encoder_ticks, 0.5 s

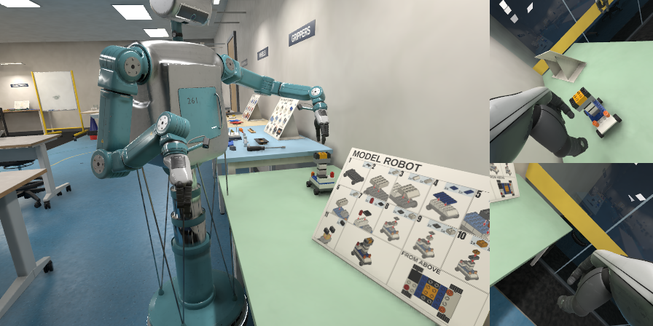R joints -9 13 -1 134 -16 -96 45, 345 -328 167, 0 0 -100, 71 -70 1, 15, tips 15 26 124, 15 68 125, 7 44 74. L joints 20 74 -25 86 107 -58 -60, 423 453 205, 0 0 -100, -63 78 0, 27, tips 15 -18 124, 15 -75 125, 6 -43 74. Torso joints 396. Base. Camera 825 -777 458, -54 80 -27, 84 55 -4
1950,2190,2040,3578,1867,952,2562,15,15,26,124,15,68,125,7,44,74,2271,2893,1763,3022,3269,1385,1362,27,15,-18,124,15,-75,125,6,-43,74,396,0,0,2048

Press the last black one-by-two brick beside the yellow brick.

done
